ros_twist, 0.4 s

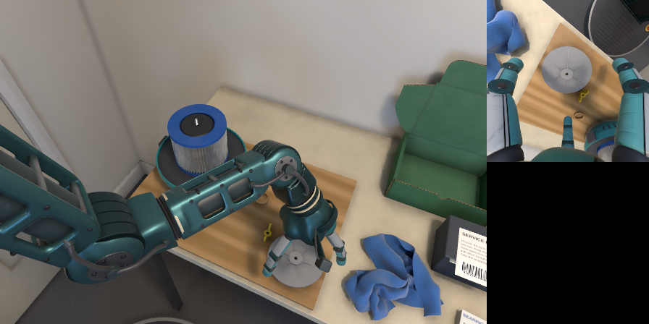R 377 -259 102, 0 1 -100, -7 100 1, 148, tips 0 -84 153, 73 42 152, -73 42 153. Base. Camera 51 -294 747, 57 28 -78, 43 -90 -1

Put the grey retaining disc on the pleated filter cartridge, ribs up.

twist: {linear: {x: 0.000, y: -0.005, z: -0.077}, angular: {x: 0.00, y: 0.00, z: -0.11}}
gripper: {position: 0.148}
thumb: {thumb_x: 0.000, thumb_y: 0.000, thumb_z: 0.000}
index: {index_x: 0.000, index_y: 0.000, index_z: 0.000}
middle: {middle_x: 0.000, middle_y: 0.000, middle_z: 0.000}
cmd_vel: {linear: {x: 0.000, y: 0.000}, angular: {z: 0.000}}
